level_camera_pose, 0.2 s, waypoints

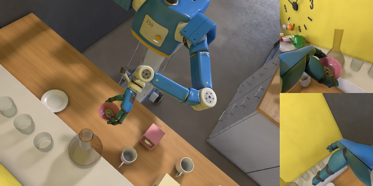R -175 670 824, 12 29 -95, -99 -8 -15, 96, tips 15 -12 123, 21 106 124, 4 106 125. L 63 858 362, -69 70 -19, -18 8 98, 81, tips 15 2 125, 21 -96 126, 4 -93 125. Camera 1175, 20 86 47, 97 -22 0
R456668456512529405401492485096t500500500i500500500m500500500 L516714341431570481482508598081t500500500i500500500m500500500

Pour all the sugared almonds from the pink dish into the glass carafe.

L515701335438576478488518598067t501483501i499510501m500507500
